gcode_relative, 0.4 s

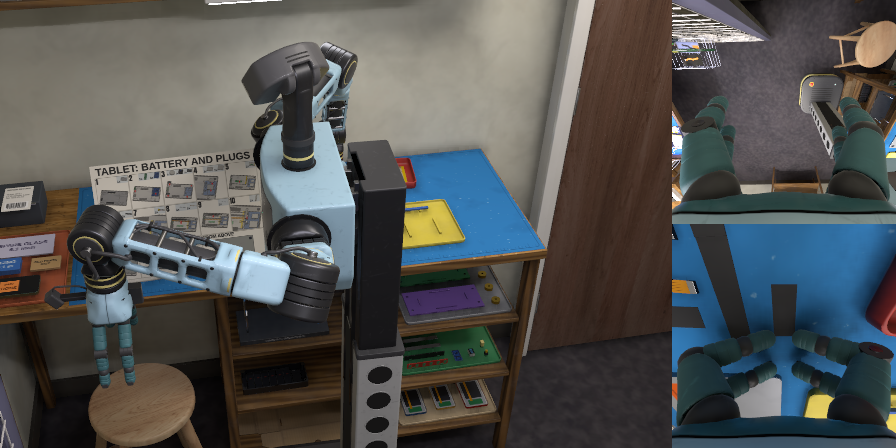R -112 -581 849, -1 5 -100, -100 -6 0, 14, tips 19 -15 109, 19 15 109, -19 15 109, -19 -15 109. L 386 409 1290, 0 0 -100, 0 -100 0, 112, tips 19 66 131, 19 -66 131, -19 -66 131, -19 66 131. Base. Camera 207 1409 2227, -13 -80 -59, -99 16 1

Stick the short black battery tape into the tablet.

T1 G91 G1 X-0.6 Y1.0 Z-3.6 A0.0 B0.0 C0.0 S13.9
